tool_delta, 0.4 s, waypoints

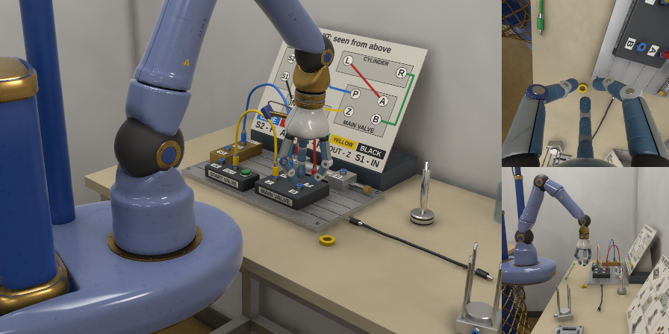R 102 601 1353, -7 100 -1, 86 6 50, 26, tips 0 -21 146, 18 10 147, -18 10 146. Base. Camera 731, 0 40 92, 100 0 0

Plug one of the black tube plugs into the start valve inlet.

R459538514530509550501t500500500i500499499m500500500 B500500500
